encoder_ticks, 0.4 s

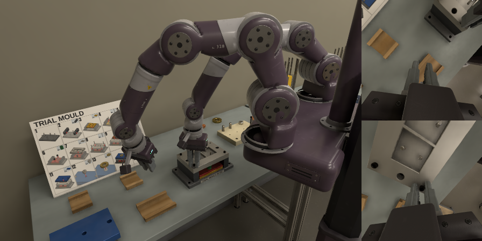R joints -53 46 30 72 0 32 117, 332 172 97, 0 0 -100, -90 -44 0, 15. L joints 37 18 62 69 33 45 -136, 393 335 148, 12 -39 -91, -96 -30 0, 14. Torso joints 857. Base. Camera -158 729 644, 63 -64 -44, -73 -68 -5
1445,2576,2389,2864,2049,2409,3374,15,2472,2251,2753,2828,2421,2564,499,14,857,0,0,2048

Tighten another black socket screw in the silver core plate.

1444,2577,2388,2863,2047,2410,2794,15,2472,2251,2753,2828,2421,2564,499,14,857,0,0,2048
